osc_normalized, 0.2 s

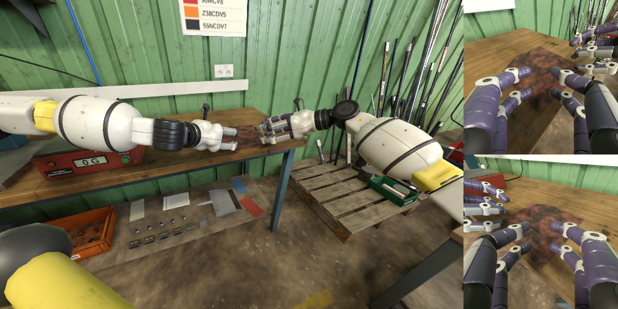R 926 193 928, 13 91 -39, 99 -14 0, 46, tips 29 -36 235, 29 36 235, -29 36 234, -29 -35 235. L 797 346 928, 92 -8 -39, -9 -100 0, 46, tips 29 36 235, 29 -35 235, -29 -35 234, -29 36 234. Camera 169 36 1258, 78 34 -53, 40 -91 0

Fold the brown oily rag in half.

[-0.018, 0.012, -0.079, -0.003, 0.001, -0.006, 0.54, 0.000, 0.000, 0.000, 0.000, 0.000, 0.000, 0.000, 0.000, 0.000, 0.000, 0.000, 0.000, 0.008, -0.009, -0.074, 0.000, 0.000, 0.000, 0.55, 0.000, 0.000, 0.000, 0.000, 0.000, 0.000, 0.000, 0.000, 0.000, 0.000, 0.000, 0.000]
